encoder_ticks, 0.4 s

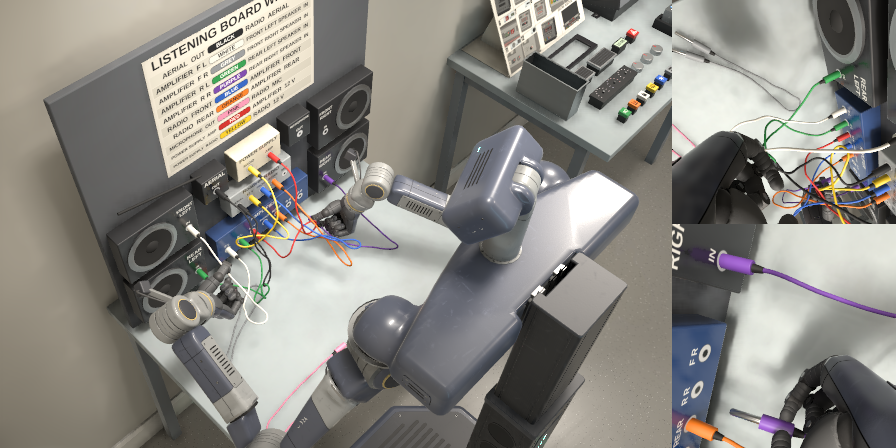R joints 38 32 -62 92 33 -76 140, 549 -77 107, 48 76 -44, 3 -52 -86, 2, tips 18 34 106, 19 56 108, 7 45 62, -10 43 55, -22 42 50. L joints 71 52 -57 95 95 -94 120, 479 226 288, 29 -95 -5, -4 -6 100, 12, tips 18 -28 106, 18 -67 108, 7 -44 74, -10 -40 66, -21 -39 59. Torso joints 571. Base. Camera -272 718 1571, 42 -45 -79, -71 -70 2
2476,2412,1341,3095,2420,1179,3643,2,18,34,106,19,56,108,7,45,62,-10,43,55,-22,42,50,2852,2640,1397,3125,3125,984,3419,12,18,-28,106,18,-67,108,7,-44,74,-10,-40,66,-21,-39,59,571,0,0,2048

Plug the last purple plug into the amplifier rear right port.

2417,2457,1372,3015,2450,1209,3674,0,19,43,102,20,46,103,7,45,63,-10,43,55,-21,42,51,2853,2640,1397,3126,3126,984,3419,12,18,-28,106,18,-67,107,7,-44,74,-10,-40,66,-21,-39,59,571,0,0,2048
